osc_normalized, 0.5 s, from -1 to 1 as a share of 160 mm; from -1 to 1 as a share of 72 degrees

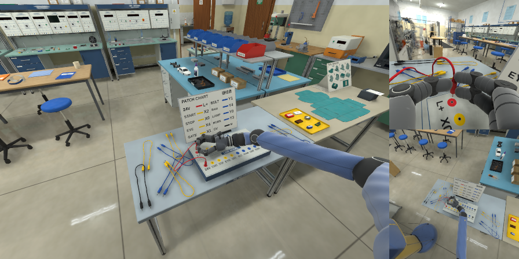R 809 -83 97, 8 98 -19, 100 -7 2, 3, tips 0 -15 159, 15 9 159, -15 13 161. Base. Head -5 38. Camera 143 -15 753, 78 -7 -62, -9 -100 0

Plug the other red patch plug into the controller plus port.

[-0.006, -0.014, -0.072, 0.001, 0.000, -0.007, 1.00, 0.000, 0.000, 0.000, 0.000, 0.000, 0.000, 0.000, 0.000, 0.000, 0.000, 0.000, 0.000, 0.000, 0.000]
